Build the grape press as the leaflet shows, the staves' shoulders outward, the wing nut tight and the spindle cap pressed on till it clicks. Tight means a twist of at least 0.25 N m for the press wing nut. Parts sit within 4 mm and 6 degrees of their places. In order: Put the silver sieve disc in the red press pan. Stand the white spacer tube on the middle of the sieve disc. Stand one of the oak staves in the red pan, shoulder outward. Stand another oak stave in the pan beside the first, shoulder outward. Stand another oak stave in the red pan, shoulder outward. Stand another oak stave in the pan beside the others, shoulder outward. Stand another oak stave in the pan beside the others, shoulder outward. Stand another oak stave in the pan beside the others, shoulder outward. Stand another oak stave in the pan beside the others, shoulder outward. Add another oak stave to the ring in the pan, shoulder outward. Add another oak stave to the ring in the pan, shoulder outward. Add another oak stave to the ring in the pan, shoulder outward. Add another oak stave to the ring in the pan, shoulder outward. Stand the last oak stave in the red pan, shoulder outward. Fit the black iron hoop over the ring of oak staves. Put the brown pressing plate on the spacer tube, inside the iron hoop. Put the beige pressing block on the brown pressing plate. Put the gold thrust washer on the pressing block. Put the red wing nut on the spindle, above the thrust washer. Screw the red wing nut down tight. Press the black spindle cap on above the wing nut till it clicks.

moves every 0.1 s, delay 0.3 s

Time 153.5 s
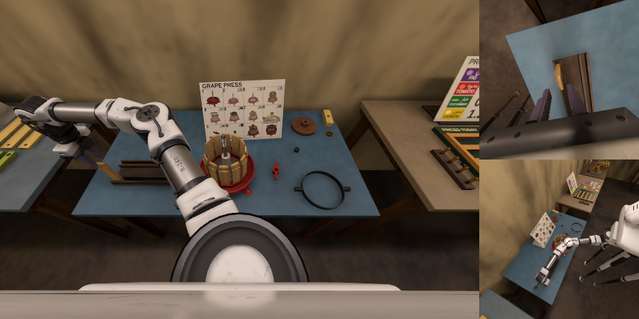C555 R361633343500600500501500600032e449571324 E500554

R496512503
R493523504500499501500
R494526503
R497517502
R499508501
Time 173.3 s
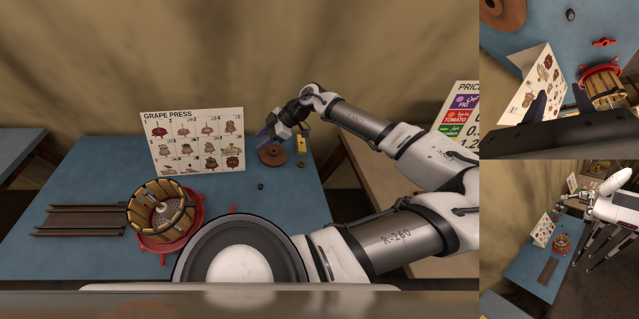C555 R515618353440580500500500400049e585557271 E500554

hold
hold
hold
R510507508500500500518
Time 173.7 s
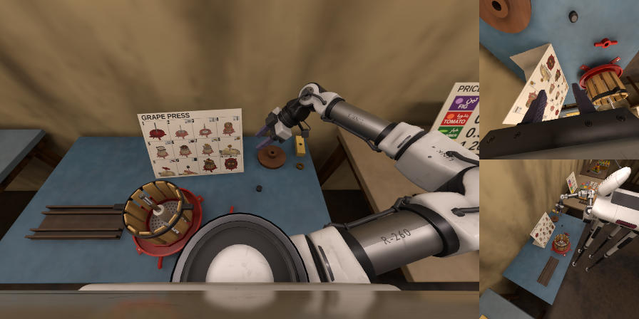C555 R516617353441580500500500400049e585557271 E500554

R521516516
R532531525500500499500
R537543529500499498500
R539551531
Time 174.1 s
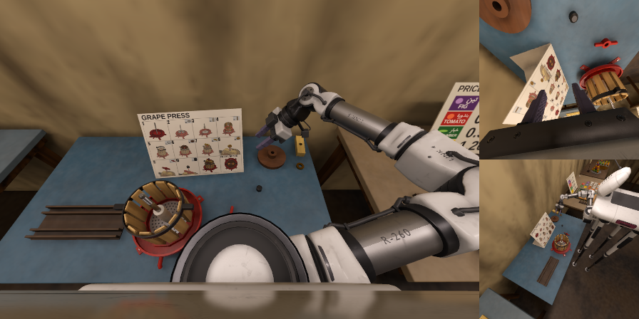C555 R518619355441580501500500400049e585559272 E500554

R539554531500500498500
R538554532500500498500
R535553532500500498500
R527546526500500498500
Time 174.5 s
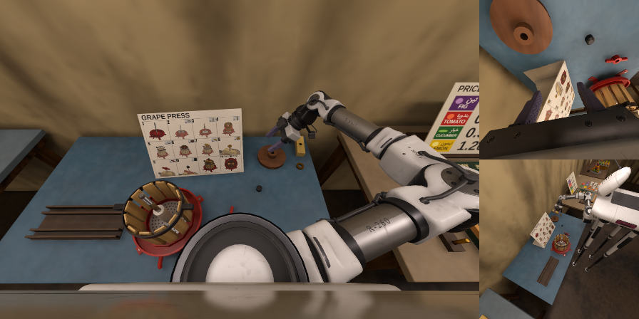C555 R532636367441581500501500400067e583571281 E500554

R517536518
R508520509
R503508503
hold
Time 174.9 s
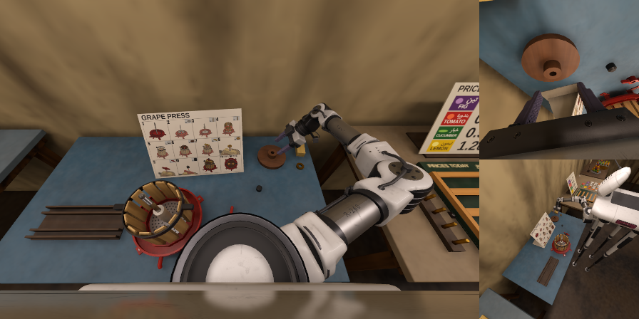C555 R544654377443582499501499400067e579581290 E500554

R500500500
hold
hold
hold
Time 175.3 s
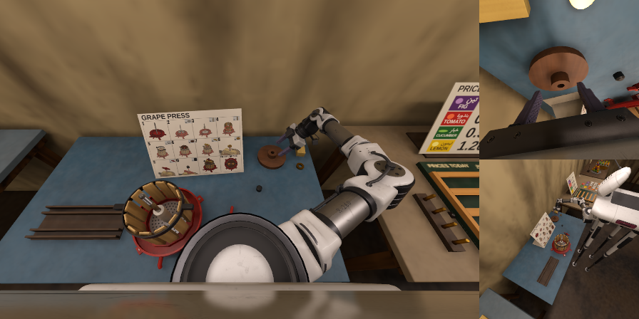C555 R546659379444583499501500400067e577584293 E500554

R499499500
hold
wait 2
R495508499
R489515497
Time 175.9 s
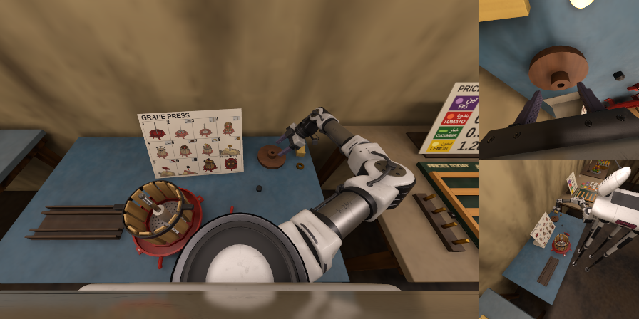C555 R546659379444583499501500400067e577584293 E500554

R486520496
R488519496
R490516498
R492512499
R496507500
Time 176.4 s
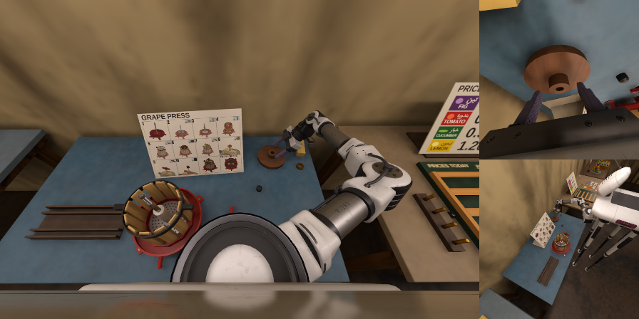C555 R542665378444583499501500400067e577587293 E500554

R498503500
hold
R500499500500500500460
R500500500500500500460
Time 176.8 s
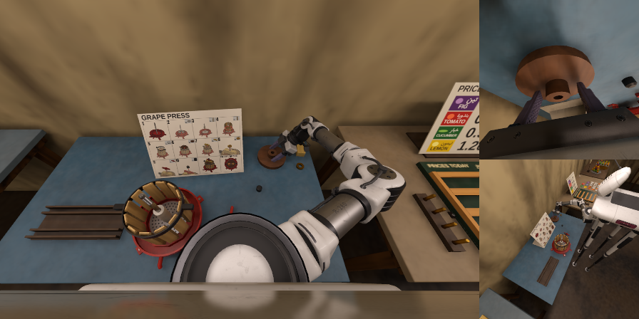C555 R539669378444583499501500400067e577589294 E500554

R500500500500500500460
hold
hold
R500500500500500500460
R500500500500500500490
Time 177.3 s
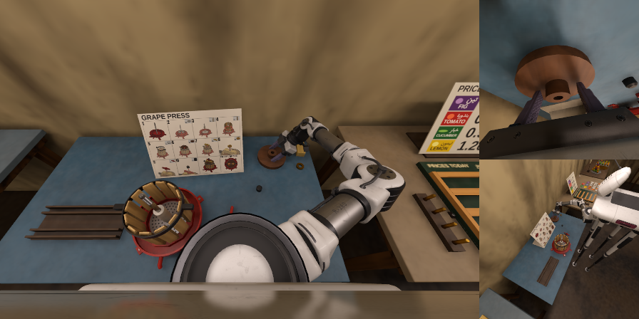C555 R539669378444583499501500400052e577589294 E500554

R500500500500500500490
R500500500500500500490
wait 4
R500482498500498500500
R498464495500496500500
R493446487501493500500
R487441476500490500500
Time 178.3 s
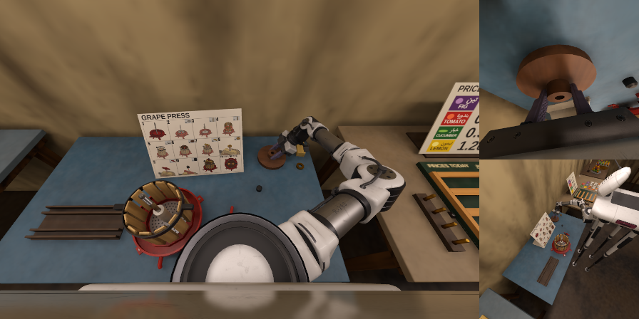C555 R539667377443582499502500400042e577588293 E500554

R479444464500488501500e512468477
R472451456499487501500e511473475
R468461449499486501500e510476473
R466465446500485500500
